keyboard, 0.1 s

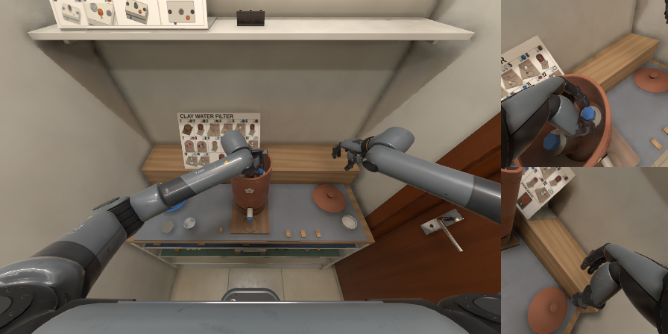R 375 508 458, 10 99 5, -27 -2 96, 52, tips 17 12 124, 27 81 125, 6 81 124, -13 41 66. L 36 546 441, 25 95 -21, -21 -16 -96, 17, tips 17 -23 124, 26 -69 125, 6 -44 75, -13 -40 67. Base. Head 0 50. Camera 875, 0 77 64, 100 0 0

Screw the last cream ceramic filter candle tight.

L> q4 x1
